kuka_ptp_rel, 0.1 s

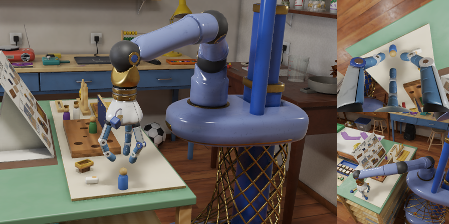R joints -70 62 -53 61 46 76 79, 477 427 103, 0 -1 -100, 57 -82 1, 40, tips 0 -28 147, 24 14 147, -24 14 147. Torso joints 508. Base. Camera 696 1396 521, -31 -90 -29, -95 31 4

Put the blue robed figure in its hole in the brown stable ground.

PTP_REL {A1 0.07, A2 0.31, A3 0.17, A4 -0.15, A5 0.08, A6 -0.21, A7 0.09}
GRIP(40.3)
